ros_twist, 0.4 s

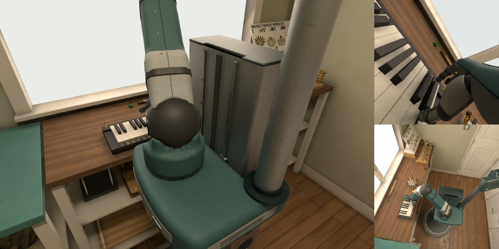R -94 -478 57, -26 -7 -96, -1 -100 8, 49, tips 14 4 124, 15 91 125, 6 45 63. Base. Camera 236 358 574, -43 -73 -54, -86 51 0

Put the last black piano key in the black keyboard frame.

twist: {linear: {x: 0.002, y: -0.003, z: 0.026}, angular: {x: 0.00, y: 0.00, z: 0.00}}
gripper: {position: 0.055}
thumb: {thumb_x: 0.000, thumb_y: -0.003, thumb_z: 0.000}
index: {index_x: 0.000, index_y: 0.000, index_z: 0.000}
middle: {middle_x: 0.000, middle_y: 0.000, middle_z: 0.000}
cmd_vel: {linear: {x: 0.000, y: 0.000}, angular: {z: 0.000}}
